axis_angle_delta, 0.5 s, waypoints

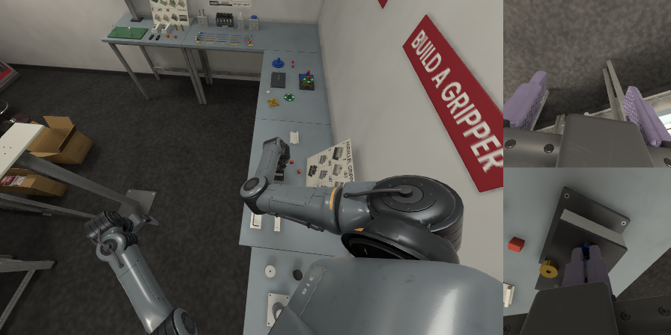R 370 -486 971, 7 -10 -99, 36 93 -7, 8. L 588 173 1117, 0 0 -100, 0 -100 0, 94. Base. Camera 200 -49 1851, 29 -35 -89, -77 -64 0

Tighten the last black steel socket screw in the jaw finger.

right position: -0.1 -0.1 -0.1; rotation: 0.06 -0.08 -0.99 6.3; gripper: 2.3
left position: -0.1 0.0 0.0; rotation: 0.18 0.98 0.05 0.1
